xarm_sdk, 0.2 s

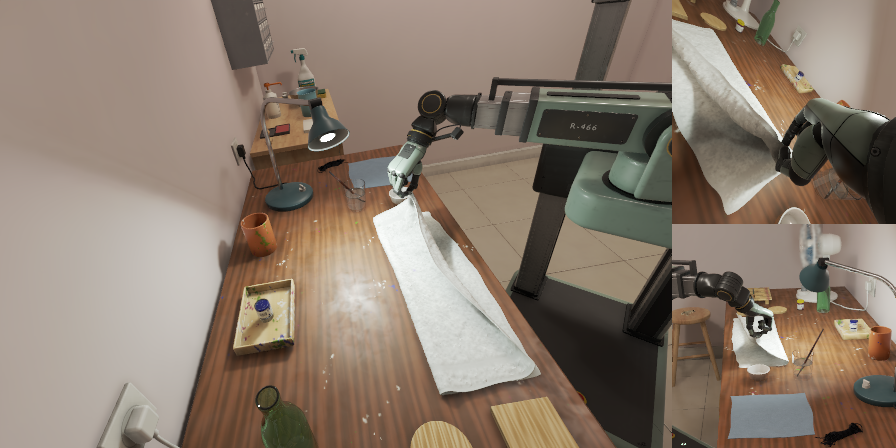R 259 -471 94, 4 -3 -100, 98 -21 4, 0, tips 17 37 105, 19 52 107, 7 45 62, -11 43 55. Camera 914 -93 567, -57 -58 -58, -63 77 -14
arm.set_servo_cartesian([258.5, -471.1, 94.1, 177.4, 1.4, 77.9])
arm.set_gripper_position(0)
arm.move_thumb(16.8, 37.0, 105.5)
arm.move_index(19.3, 51.9, 107.3)
arm.move_middle(6.7, 45.0, 62.5)
arm.move_ring(-10.7, 42.8, 55.5)

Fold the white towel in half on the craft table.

arm.set_servo_cartesian([228.2, -460.8, 56.3, 177.5, -2.0, 76.2])
arm.move_thumb(19.7, 51.8, 97.3)
arm.move_index(22.6, 38.1, 98.1)
arm.move_middle(6.7, 45.1, 62.4)
arm.move_ring(-10.2, 42.5, 55.8)
